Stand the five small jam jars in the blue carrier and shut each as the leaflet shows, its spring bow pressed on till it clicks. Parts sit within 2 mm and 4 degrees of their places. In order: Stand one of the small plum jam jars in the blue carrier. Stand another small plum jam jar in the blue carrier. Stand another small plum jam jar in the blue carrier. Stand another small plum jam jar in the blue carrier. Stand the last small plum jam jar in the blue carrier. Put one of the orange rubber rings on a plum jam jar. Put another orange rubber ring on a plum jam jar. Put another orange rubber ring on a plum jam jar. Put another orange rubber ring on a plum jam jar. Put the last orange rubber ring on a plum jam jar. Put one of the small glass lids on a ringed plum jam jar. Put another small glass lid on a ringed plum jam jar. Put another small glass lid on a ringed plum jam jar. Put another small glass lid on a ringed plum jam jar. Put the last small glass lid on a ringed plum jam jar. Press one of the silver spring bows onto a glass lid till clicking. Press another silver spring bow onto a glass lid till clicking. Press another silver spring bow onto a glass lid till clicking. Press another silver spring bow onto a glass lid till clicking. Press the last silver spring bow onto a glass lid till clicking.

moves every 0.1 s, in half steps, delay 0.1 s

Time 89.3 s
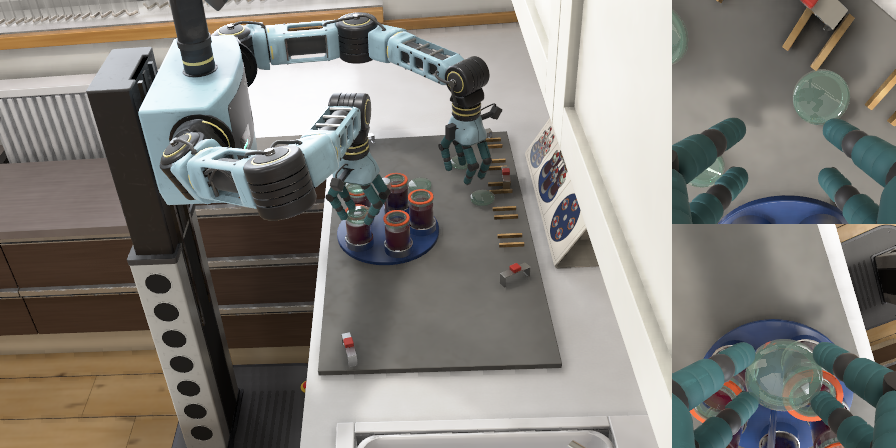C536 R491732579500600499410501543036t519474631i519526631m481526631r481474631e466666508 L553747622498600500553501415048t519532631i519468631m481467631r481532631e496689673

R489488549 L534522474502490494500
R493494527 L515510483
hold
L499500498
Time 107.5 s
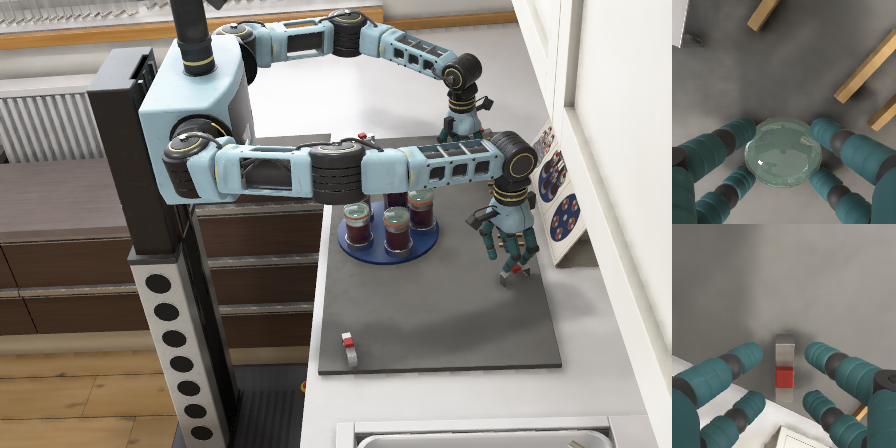C536 R559746548500600500454500589026t519479631i519521631m481521631r481479631e484681530 L551760656500600500557500418033t519524631i519475631m481473631r481526631e489695701

L485458486
L467446468
L448442449e501470502
L435440433
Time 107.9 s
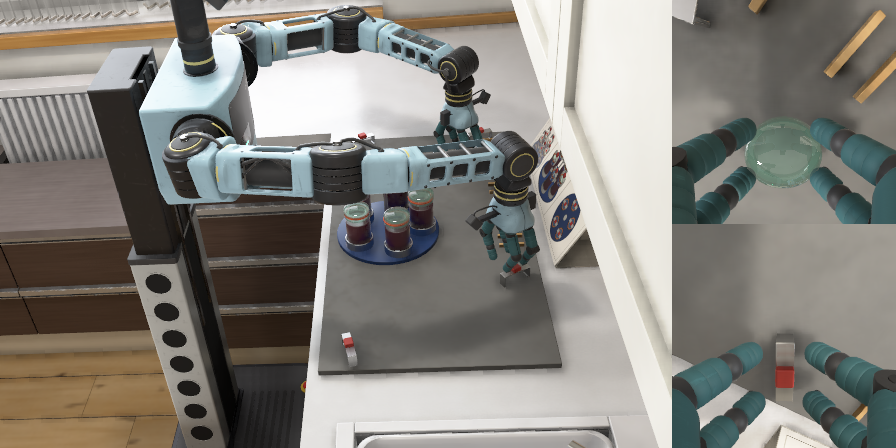C536 R559746548500600500454500589026t519479631i519521631m481521631r481479631e484681530 L548753653500600500557500418033t519524631i519475631m481473631r481526631e489693702

L427442424
L426444420
L425448418
L423452417
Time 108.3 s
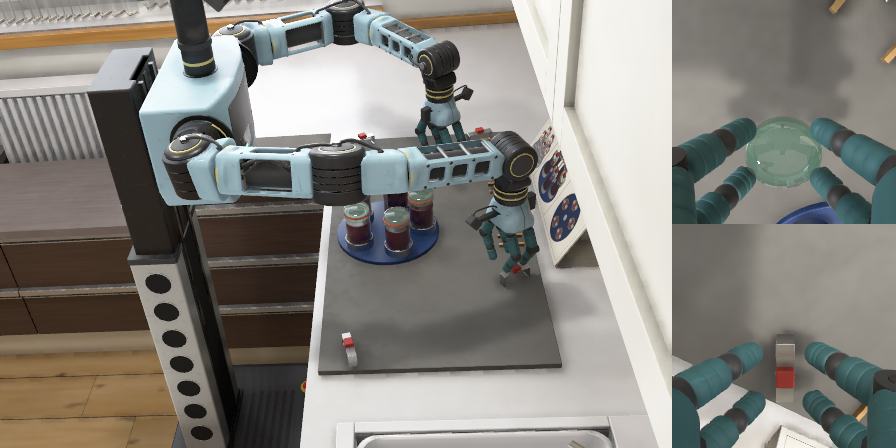C536 R559746548500600500454500589026t519479631i519521631m481521631r481479631e484681530 L535742638501600500557499418033t519524631i519475631m481473631r481526631e490687701

L421456417
L419458416
L421462417
L424468421
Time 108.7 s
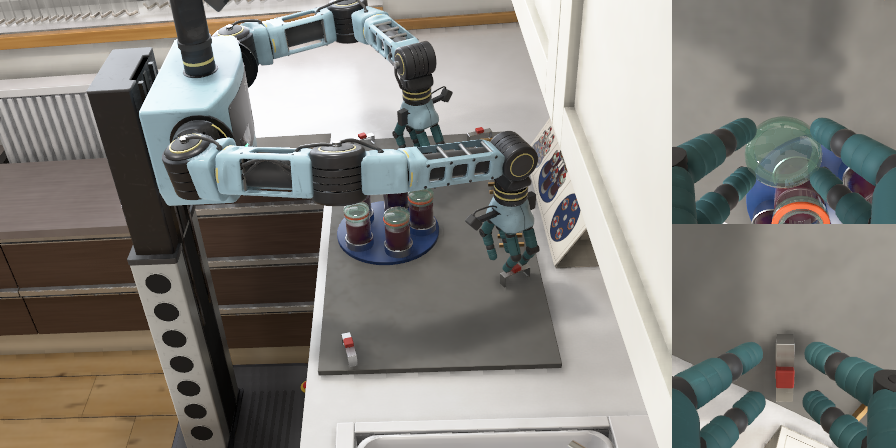C536 R559746548500600500454500589026t519479631i519521631m481521631r481479631e484682530 L522735623501600500557500418033t519524631i519475631m481473631r481526631e492684694

L435474433
L448482447
L464490463
L480494482
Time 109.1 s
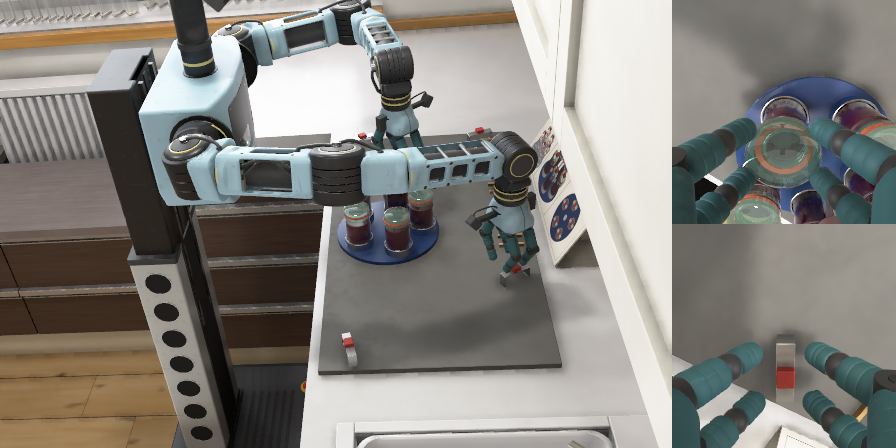C536 R559746547500600500454500589026t519479631i519521631m481521631r481479631e484682530 L513731614500600500557500418033t519524631i519475631m481473631r481526631e494682688

hold
L496498501
hold
hold
R497518503498502499500 L499516502t499494498i500509497m500509498r500490497
